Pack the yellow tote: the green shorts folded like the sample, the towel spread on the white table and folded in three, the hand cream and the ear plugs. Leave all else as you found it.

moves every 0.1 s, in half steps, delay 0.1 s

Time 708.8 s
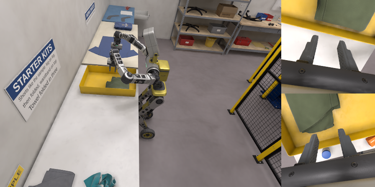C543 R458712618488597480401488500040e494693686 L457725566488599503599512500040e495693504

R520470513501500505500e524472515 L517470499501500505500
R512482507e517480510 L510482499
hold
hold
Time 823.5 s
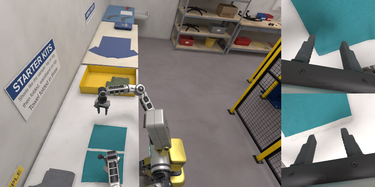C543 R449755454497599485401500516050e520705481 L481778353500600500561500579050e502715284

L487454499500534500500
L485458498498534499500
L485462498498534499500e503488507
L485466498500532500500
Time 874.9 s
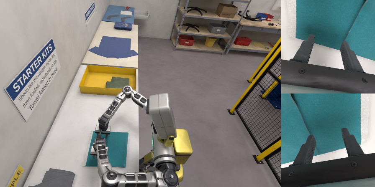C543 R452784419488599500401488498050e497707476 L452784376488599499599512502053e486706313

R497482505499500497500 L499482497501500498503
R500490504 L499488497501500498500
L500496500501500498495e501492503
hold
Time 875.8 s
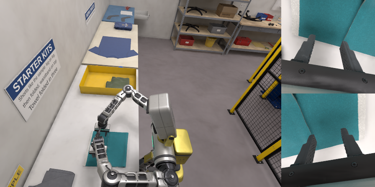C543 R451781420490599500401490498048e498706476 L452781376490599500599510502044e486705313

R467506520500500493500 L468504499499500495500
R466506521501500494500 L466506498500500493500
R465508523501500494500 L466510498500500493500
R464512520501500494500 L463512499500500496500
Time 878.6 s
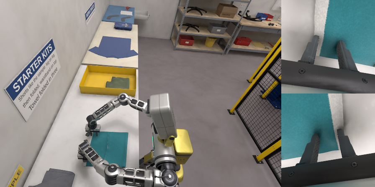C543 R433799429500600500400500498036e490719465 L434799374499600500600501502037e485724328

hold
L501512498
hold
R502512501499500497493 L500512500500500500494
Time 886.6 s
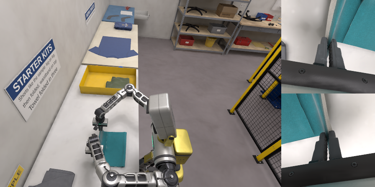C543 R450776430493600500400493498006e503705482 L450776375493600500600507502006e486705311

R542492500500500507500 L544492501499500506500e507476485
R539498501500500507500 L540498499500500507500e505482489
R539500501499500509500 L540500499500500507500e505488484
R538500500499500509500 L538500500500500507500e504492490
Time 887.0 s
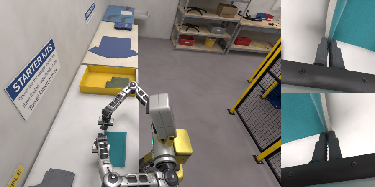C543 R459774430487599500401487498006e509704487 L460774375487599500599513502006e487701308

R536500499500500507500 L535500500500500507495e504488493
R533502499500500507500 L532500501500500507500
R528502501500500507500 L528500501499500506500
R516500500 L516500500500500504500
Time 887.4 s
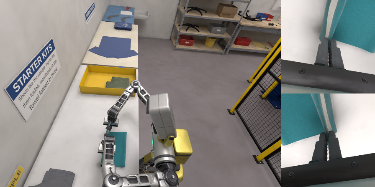C543 R467774430481598500402481498006e513705491 L467774375482598500598518502004e488698307

hold
hold
hold
hold
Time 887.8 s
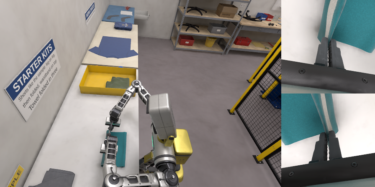C543 R468774430480598500402480498006e514705491 L468774375481598500598519502004e488698307

hold
hold
R510506499499500502500 L512506500500500504500
R522512499500500504500 L523512500499500506500
R528518501500500507500 L529516499500500507500
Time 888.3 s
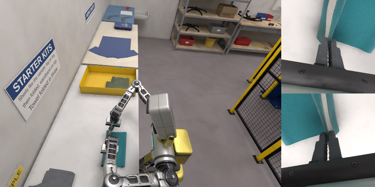C543 R470775430479598500402479498006e515706492 L471775375479598499598521502004e488698307

R531520500500500507500 L531520500500500507500
R533524499499500506500 L533524499500500507500
R535526500499500506500 L537526501500500507500
R533528499500500504500 L535528500
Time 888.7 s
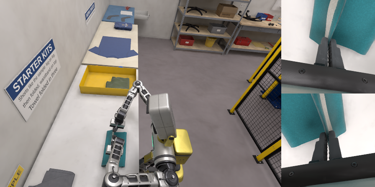C543 R477780430474597499403474498006e518709495 L478780375474596500596526502004e488699309

R532530498500500504500 L532530501500500504500
R529532499 L528532501500500504500e496506518
R528532501501500503500 L526532500500500504500e496510518
R523528500 L522526499
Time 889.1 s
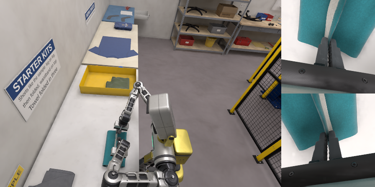C543 R483787430471596499404471498006e520712496 L484787375471596500596529502004e487701313

R519524500 L519524500
R509514501 L512514500
hold
R500500500
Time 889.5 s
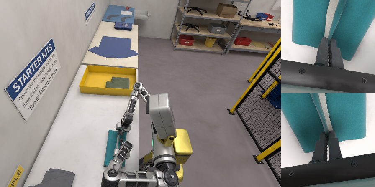C543 R486790430471596499404471498006e520714496 L487790375471596500596529502004e486704314

L498500499
hold
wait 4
R493488500e500490500 L493488500
R486474501e500478500 L484474500
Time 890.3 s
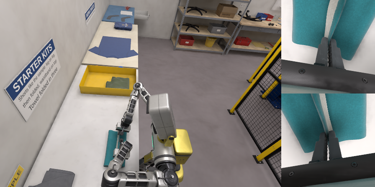C543 R485789430471596499404471498006e520713496 L486789375471596499596529502004e486703314

R479466499501500498500e497478498 L477466500501500498500
R477468500500500496500 L474466500500498496500
R472468499500500496500 L471468501500498496500
R469468500500500496500 L468468502500500496500
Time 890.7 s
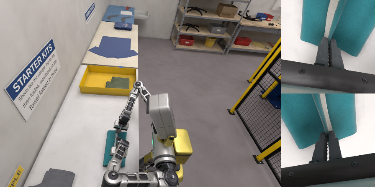C543 R480782430474596500404474498006e519709495 L481782375473596500596527503004e487699310

R462468500500500496500 L462468500499500495500
R458468500500500493500 L456468499500500493500
R453468500501500491500 L452468499501500491500
R449472499499500490500 L449472499501500491500
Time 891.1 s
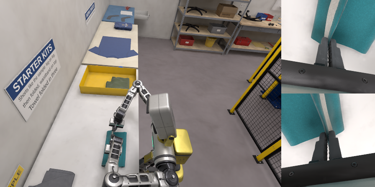C543 R472775430479598500402479498006e515706493 L472775375479598500598521502004e488698307

R446480500499500490500 L445480502499500490500
R445488502500500488500e469484474 L445490502500500488500
R443500501501500487500 L443500501501500487500
R439508500499500486500 L442510499499500486500e493520519
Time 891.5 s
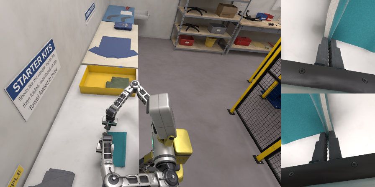C543 R460773430487599500401487498005e508703487 L460773375487599500599513502004e487701308

R441516501499500486500 L441516501499500486500
R443522501500500488500 L443520501500500488500
R449526499501500491500 L449526499501500491500
R452528501500500496500 L452530501500500496500
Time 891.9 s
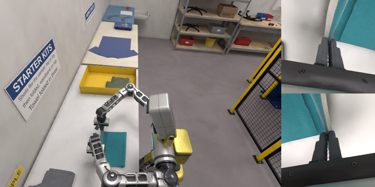C543 R448777429497600500400497498005e500706478 L448777375497600500600503502004e485707314

R457534502499500497500 L457536502500500496500
R461540502499500497500 L461540499
R467544501 L467542501
R472542499 L472540499500500500500
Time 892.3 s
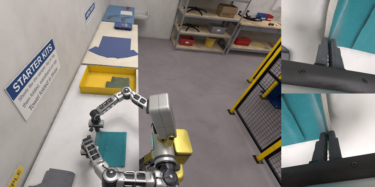C543 R439785430500600500400500498005e495711472 L439785375499600500600501502004e485715320

R477540500500500500500e482516475 L477540500
R481538500 L479538499
R484536500 L484536500
R487532502 L488532500e501514522
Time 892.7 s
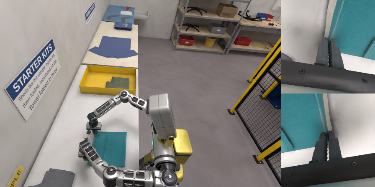C543 R435794429500600500400500498005e492715468 L435793374499600500600501502004e485721325

R493518500 L495520501e500510516
Le499506506
hold
hold
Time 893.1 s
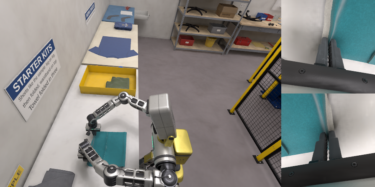C543 R434796429500600500400500498005e491717467 L434796375499600500600501502004e485722326

R500500500
hold
R503502499500500500509 L504502500499500497514
R507506500 L510504499499500497511
R512504500501500498530 L516502500499500497532
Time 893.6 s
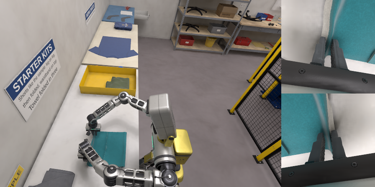C543 R435796429499600500400499498014e491717467 L435796375500600500600500502018e485722326

R514494499 L516494500
R517476499 L518478502
R519458500 L519458500
R524450499 L524450499
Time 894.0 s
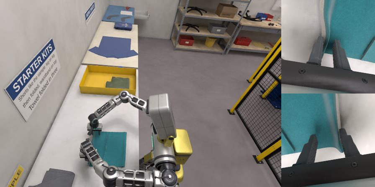C543 R438792429500600500400500498044e493714470 L439792375500600500600500502045e485719322

R533454499 L533454499e501460472
R547464500 L547464500e501462472
R558472501 L558472501e504464467
R563482501 L564482499
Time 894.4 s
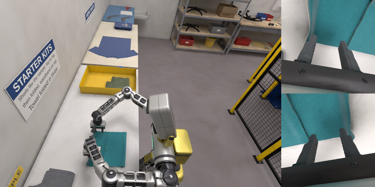C543 R448784429500600500400500498044e498709477 L448783375500600500600500502044e485711316

R562492498 L562492498
R559504499e525494527 L557504499
R552512499e521496522 L554514500
R547518500e517502518 L547518500
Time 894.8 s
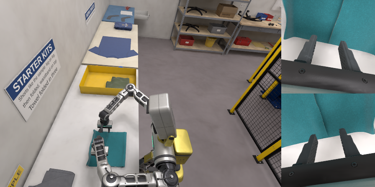C543 R460784429500600500400500498044e504707483 L461784375500600500600500502044e486708311

R542524500e516506517 L540522499
R529518499 L529518499
R514510499 L514510499
hold
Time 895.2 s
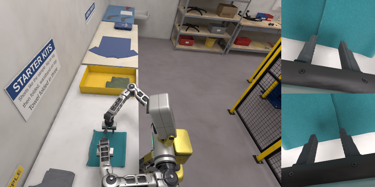C543 R467787430500600500400500498044e506708485 L467787375500600500600500502044e486709310

hold
hold
R501508498 L503510502
R504518498 L507520504
R504526498 L508526502
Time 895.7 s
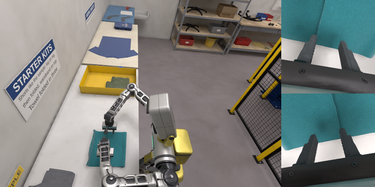C543 R467788429500600500400500498044e505709485 L468789375501600500600499502044e486710310

R504530498 L504528500
R503528499 L503528499
R503524499 L502526501
R503514499 L502514501
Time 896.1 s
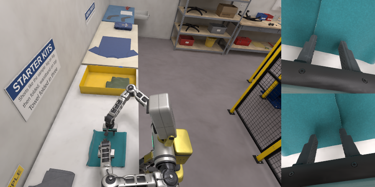C543 R467794429500600500400500498044e504712484 L469794375501600500600499502044e485713311

hold
L500500500
hold
hold
R500504500 L500504500
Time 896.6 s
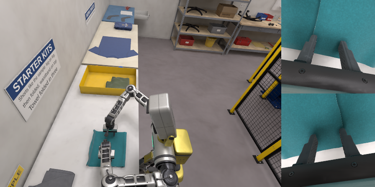C543 R468796429500600500400500498044e504712484 L469796376500600500600500502044e485714311

R500508500 L500508500
R500510500 L500510500
R500508500 L500510500
R500508500 L500510500
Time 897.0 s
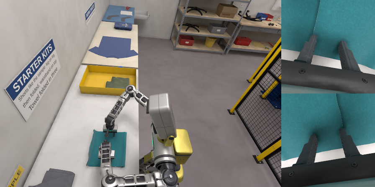C543 R468797429500600500400500498044e504713484 L469797376500600500600500502044e485715311

R500510500499502502491 L500512500500500500492
R500510500 L500514500
R501510503500500500500 L501514498
hold
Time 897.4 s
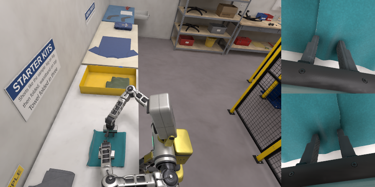C543 R468798429499600500400499498036e504714484 L469798376500600500600500502037e485716311

R499508502501500498495 L501512498501500498493
hold
R499508502500500500492 L499510497500500500493
R501508503500500500500
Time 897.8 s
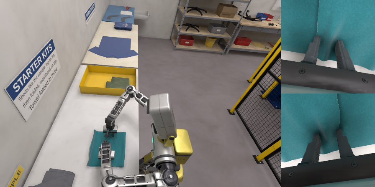C543 R468798429499600500400499498025e504714484 L469798376500600501600500502025e485716311

R501508503500500500492 L501512498498500499492
L501510498
R499508502501500498493 L501510498498500499492
hold
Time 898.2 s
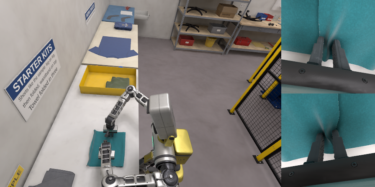C543 R468798429500600500400500498012e504714484 L469798376500600500600500502012e485716311

R499506502500500500495 L499510497500500500496
hold
R501508503
hold
hold
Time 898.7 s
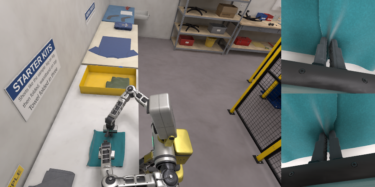C543 R468798429499600500400499498007e504714484 L469798376500600501600500502008e485716311

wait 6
L501512498
hold
hold
hold
L501510498
hold
L501510498499500497500
hold
L499512497
hold
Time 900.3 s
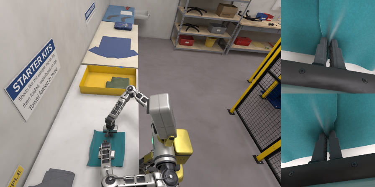C543 R468798429499600500400499498007e504714484 L469798376500600501600500502008e485716311

hold
hold
R499510502 L501510498
hold
R501508503
L501512498
hold
hold
hold
hold
hold
hold
hold
hold
hold
hold
R501510503
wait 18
R503496502502500497500 L504498498
R509482501 L508484498
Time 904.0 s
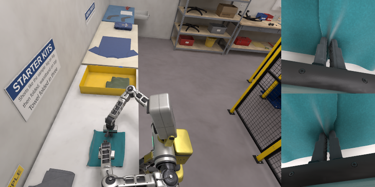C543 R468798429499600500400499498006e504713484 L469798376500600501600500502008e485715311

R512470500500500496500 L510472499499500497500
R516462500500500496500 L513462501499500497495
R519460500500500496500 L516460500499500495500
R522458499501500494500 L522458499499500495500
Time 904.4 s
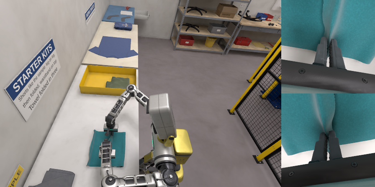C543 R471791429503600501400503498006e506711486 L471792376502600500600498502005e486712309

R526456500500500493500 L526456500499500495500
R532456498500500493500 L532456501500500493500
R537458501501500491500 L535456500501500491500e504474493
R539458501499500490500 L540458499500500488500
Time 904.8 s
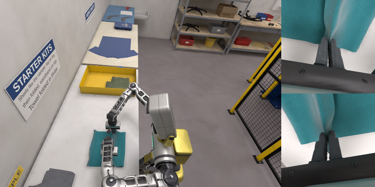C543 R477782429507600501400507498006e510707488 L477782376507600500600493502005e486707307

R540460499499500490500 L542460500499500490500
R543464498499500490500 L544466501499500490500
R545468499501500491500e515486507 L545468499499500490500
R547470500501500491500e516484508 L548472499499500490500
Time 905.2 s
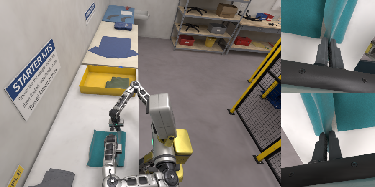C543 R486773429514599500401514498006e513705491 L486774376514599500599486502004e487703306

R547474500501500491500 L548474499501500491500
R547478500499500490500 L545476499501500491500
R543482498499500490500 L542480500499500490500
R540484499501500491500 L541484502499500490500
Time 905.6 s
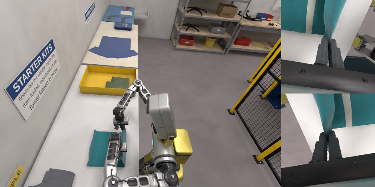C543 R496768429520598500402520498006e517703493 L496768376519598500598481502004e488701305

R535486500500500493500 L538488500501500491500e503492499
R531490500500500493500 L531490500501500494500
R519494500 L519494500500500496500
R507498500
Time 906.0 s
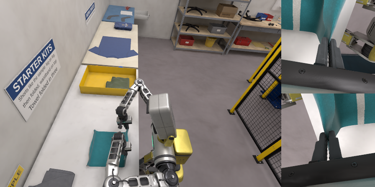C543 R503765429525597501403525498006e519704494 L503766376524597500597476502004e488700305

hold
hold
hold
hold
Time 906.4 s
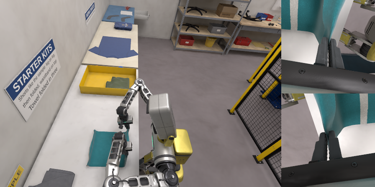C543 R503765429525597501403525498006e519704494 L504766376525597500597475502004e488700305

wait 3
R496510500 L497510501499500497500
R494522499 L496520500
R491528499499500497500 L493526500
R488528500 L490528501501498498500
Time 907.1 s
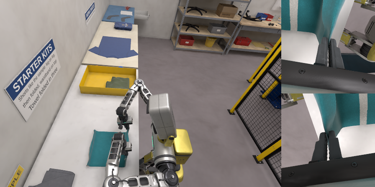C543 R502768429526597501403526498006e518705494 L503768376526597500597474502004e488702305

R486530501e488502493 L487530502500498496500
R481532500 L483530501
R477530500 L478530501
R474530500501500498500 L474530500
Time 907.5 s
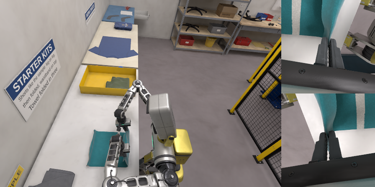C543 R499775429527596500404527498006e515706492 L500775376527596500596473503004e487707306

R472530499 L469532500
R469532500 L467530501
R467530501 L468530499
R467528501499500502500 L468530499
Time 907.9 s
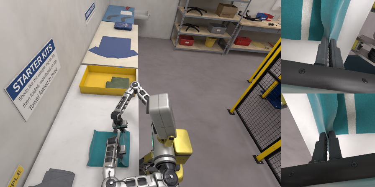C543 R493781429528596501404528498006e510708489 L493781376528596500596472503004e486711307

R465528500500500504500 L467528501501500503500e498510508
R467528501500500504500 L467526501501500505500
R467526501499500509500 L467528501500500507500
R469528500500500512500 L468528499501500510500
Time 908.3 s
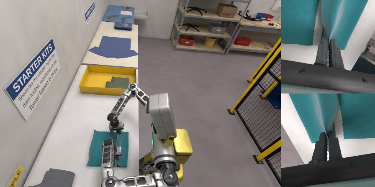C543 R485787429525597501403525498006e507710487 L486787376525597500597475502004e486714308

R477526500501500514500 L477526500499500513500
R486526501501502514500 L487526499500500516500
R493524500500502516500 L493524500500500516500
R497522501499500513500 L496520500501500514500
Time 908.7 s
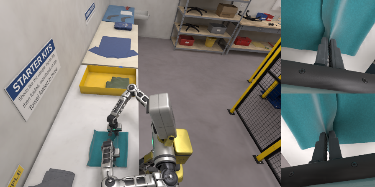C543 R481793429515599500401515499006e507712487 L482793376515599500599485502004e485715309

R500512500499500509500 L499512502
hold
hold
hold
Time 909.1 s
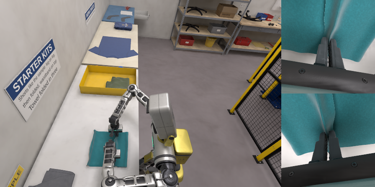C543 R481795429510600500401510499006e508713488 L482795376511599500599489502004e485715309

R498508499500498500500 L498508499501500503500
R498514499500498500507 L497514498501502503514
R496512500 L494512499499502502509
R493504500500500500515 L493504500499500502507
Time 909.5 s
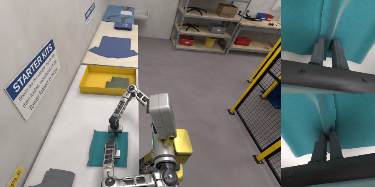C543 R480797429510600500401510498013e507714487 L481797376510600500600490502014e485716310

R490502501 L491502499
R488502500501500503510 L488502500501500503518
R487502499 L487500499
R488500500501500503511 L487500499501500503511
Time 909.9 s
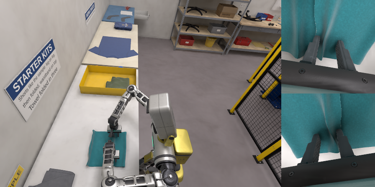C543 R478797429509600500400509498033e506714486 L479797376508600500600492502033e485716310

R488500500501500503500 L488500500501500503500e500494504
R487498502501500503500e498492496 L488498500501500503500e498490503
R487484502500500504500e499486497 L488482500500500504500
R486466501500500504500 L486466501500500504500
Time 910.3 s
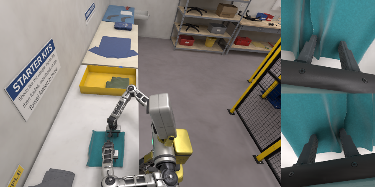C543 R475796429506600500400506498044e506712486 L476796376506600500600494502044e485714310

R479450499500500504500 L478450501500500504500
R467440501500500504500 L467442501501500505500
R452438501500500507500 L452438501500500507500
R441444501500500507505 L440442498500500507505
